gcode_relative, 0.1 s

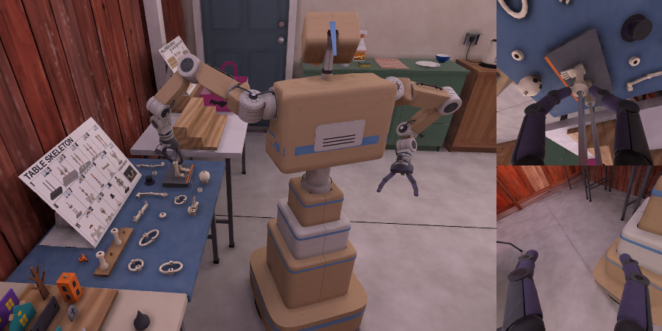R -113 -324 54, -65 56 -51, 74 62 -26, 126, tips 0 -74 146, 0 74 147. L 311 564 108, 18 -15 -97, 65 76 1, 26, tips 0 23 146, 0 -20 146. Base. Camera -1024 586 881, 82 -23 -53, -27 -96 -1

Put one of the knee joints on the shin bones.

T2 G91 G1 X0.0 Y0.0 Z0.0 A0.0 B0.0 C0.0 S32.5
T2 M100 (index) 0.0 -2.7 0.0
